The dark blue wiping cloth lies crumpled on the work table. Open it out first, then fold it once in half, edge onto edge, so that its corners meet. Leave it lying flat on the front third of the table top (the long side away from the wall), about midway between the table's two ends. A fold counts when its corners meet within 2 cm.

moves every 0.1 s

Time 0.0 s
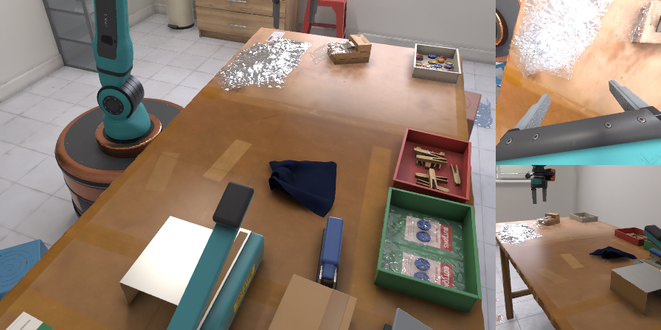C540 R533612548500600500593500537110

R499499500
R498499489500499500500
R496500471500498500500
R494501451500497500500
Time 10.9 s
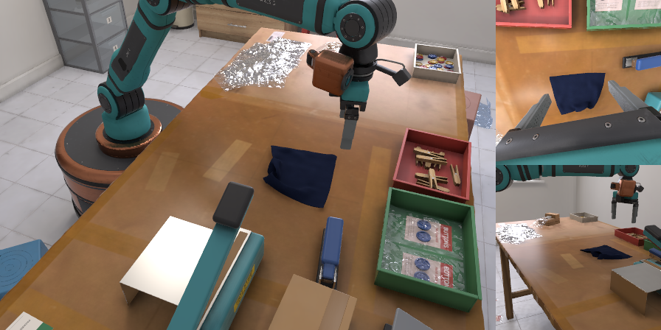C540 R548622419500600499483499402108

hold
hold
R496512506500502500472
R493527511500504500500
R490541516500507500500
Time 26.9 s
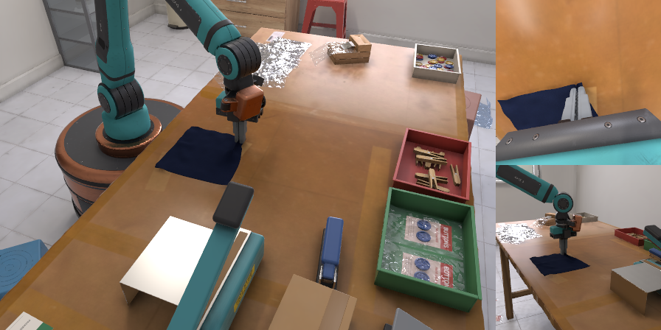C540 R492658462500600500593500463002

R496488501498500495500
R491477503496500491500
R486468505494500487500
R482468507494500485500
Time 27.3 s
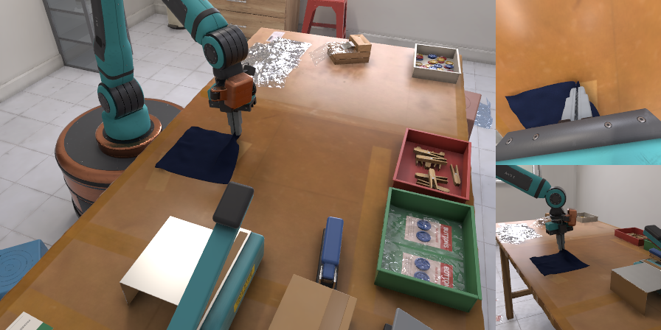C540 R489652462509600496593490464002

R478473508494500485500
R473478510494500485500
R470485511494500485500
R468491513494500485500
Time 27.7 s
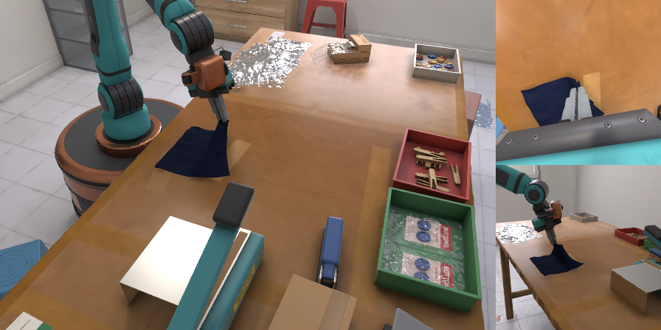C540 R479644466530595488588468465002

R467500513494500485500
R468506513494500485500
R470513511494500485500
R474517510495500486500
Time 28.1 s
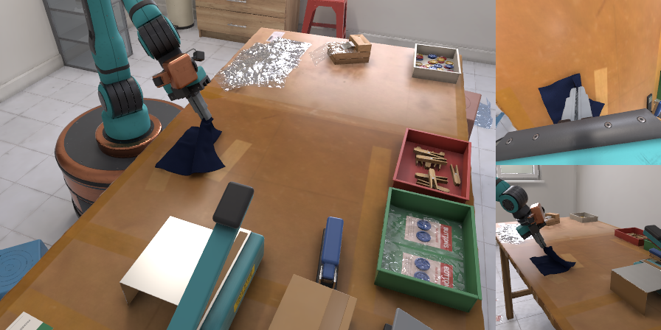C540 R470646470545588482582452468002

R480520508495500487500
R485519506495500488500
R489517504495500489500
R492515504496500490500
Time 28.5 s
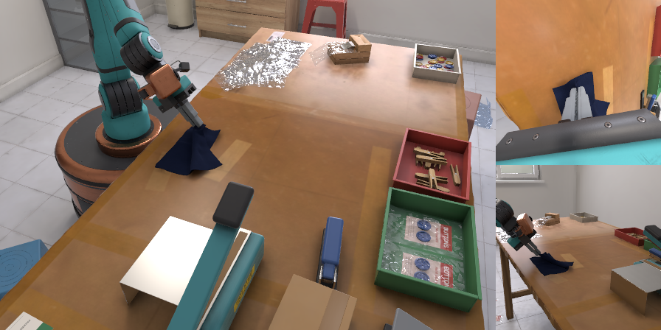C540 R464653472558579477573438471002

R495509503497500493500
R498504502
hold
hold
hold
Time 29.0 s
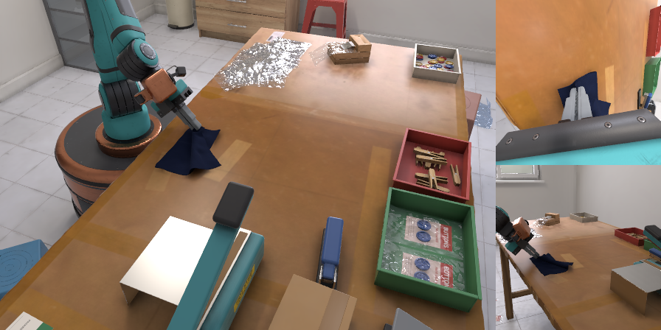C540 R462656473562574475569433473002

hold
hold
R501499500
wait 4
R499496501500500500516
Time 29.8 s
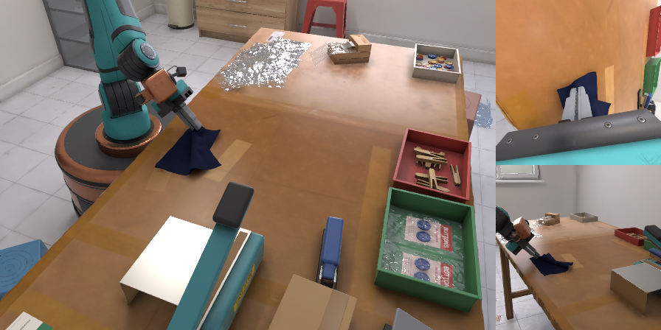C540 R463656473562574475569433473002

R499493501
hold
hold
hold
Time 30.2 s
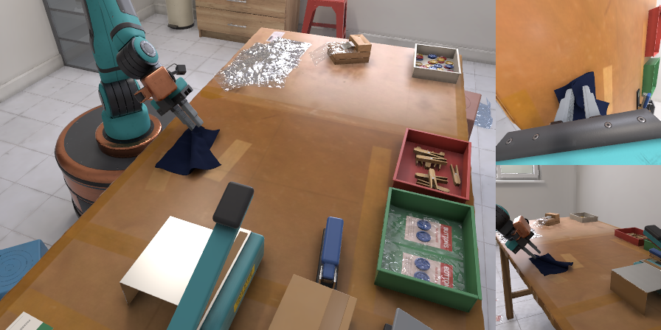C540 R463654473562574476569433473018

hold
hold
R498481501501500501540
R499464500502500504540
R504456495505499512540
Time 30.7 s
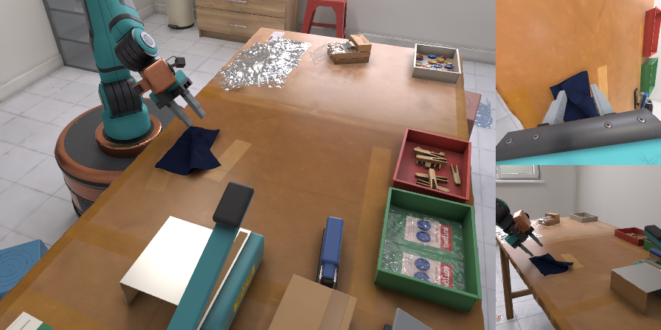C540 R462649473561576476570434472046

R512463489507499520540
R519470482510500526540
R524469478512500532525
R526465476513500535500
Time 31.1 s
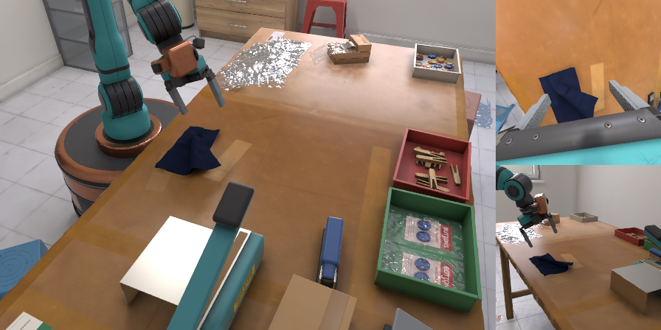C540 R468637468537592486586460467110

R525466477513500535500
R520471481511500529500
R512482490507500518500
hold
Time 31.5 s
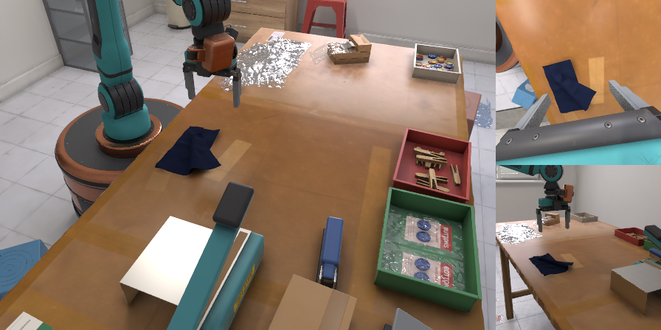C540 R476627460500600500593500464110

R500497501
hold
hold
hold
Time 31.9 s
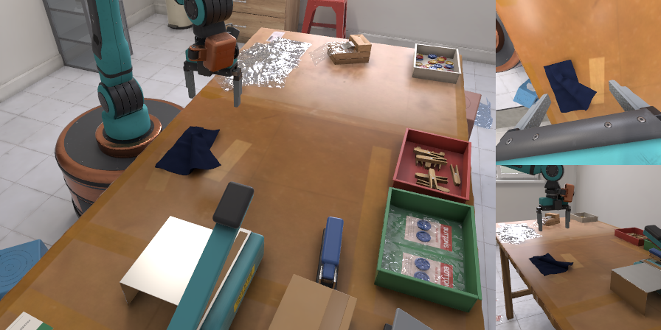C540 R476626460500600500593500464110

R499499501
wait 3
R499510490500489500460
R498521480499478501460
R497533469499467501460
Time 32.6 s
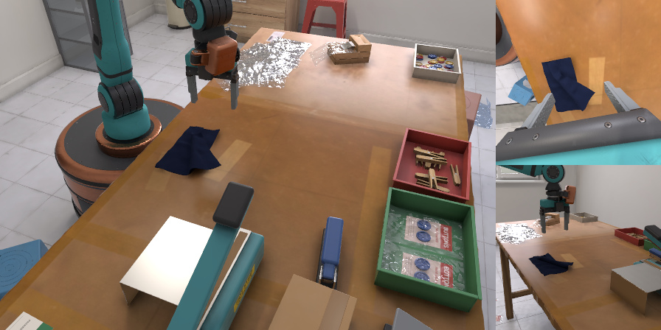C540 R476629457500600500597500475083

R497537466499463501460
R496538464500460501469
R497539465500461501500
R497539469500466501500
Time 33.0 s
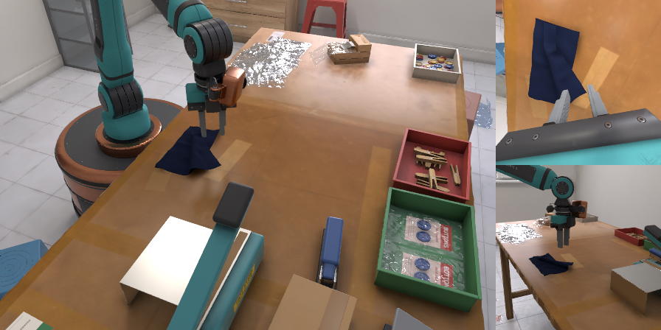C540 R475643444498600500598502522033

R498538476499474501500
R499534487499484500500
R499528495
R499517500500498500500
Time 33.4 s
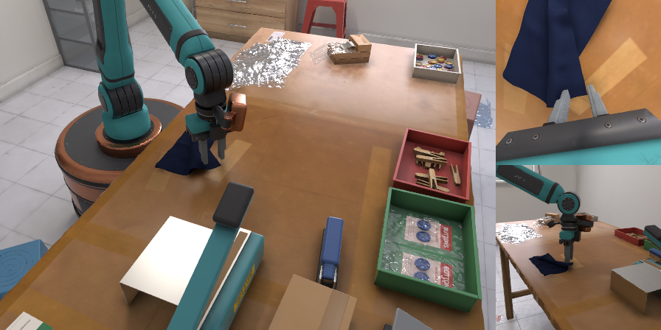C540 R475655438498600499590502545033

hold
hold
hold
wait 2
R499499500500500500490
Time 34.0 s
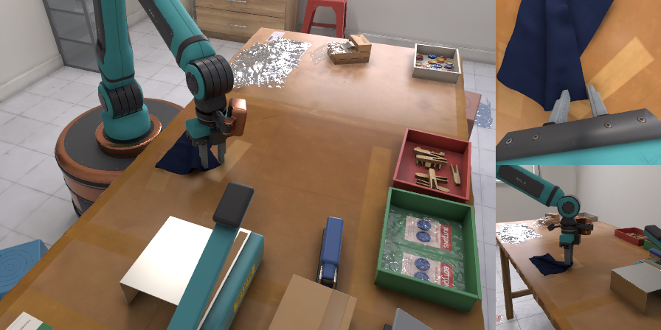C540 R475658438497600499589503545033

R499500500500500500490
R499500500500500499490
R499501501500500499490
R499501501500500500491
